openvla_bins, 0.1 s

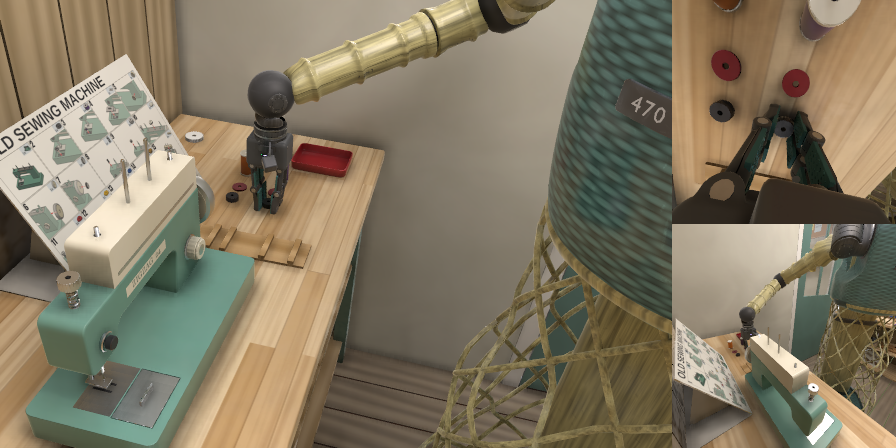R -140 -50 1215, -9 81 58, 97 19 -12, 22. Base. Camera 694, 9 -81 -58

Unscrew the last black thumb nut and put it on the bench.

128 128 128 128 128 128 86 128 128 128
